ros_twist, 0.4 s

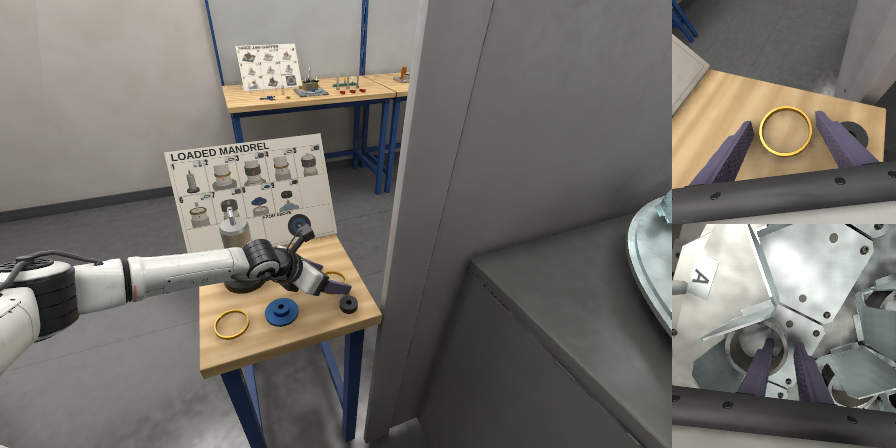R 494 -584 209, 7 -7 -100, 88 -46 10, 29. L 643 280 17, 67 -24 -71, -34 -94 0, 89. Base. Camera 149 37 588, 73 34 -59, 42 -91 0

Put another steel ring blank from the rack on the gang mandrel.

right_twist: {linear: {x: 0.000, y: 0.000, z: 0.000}, angular: {x: 0.00, y: 0.00, z: 0.00}}
right_gripper: {position: 0.000}
left_twist: {linear: {x: 0.000, y: 0.000, z: 0.000}, angular: {x: 0.00, y: -0.01, z: 0.00}}
left_gripper: {position: 0.062}
cmd_vel: {linear: {x: 0.000, y: 0.000}, angular: {z: 0.000}}
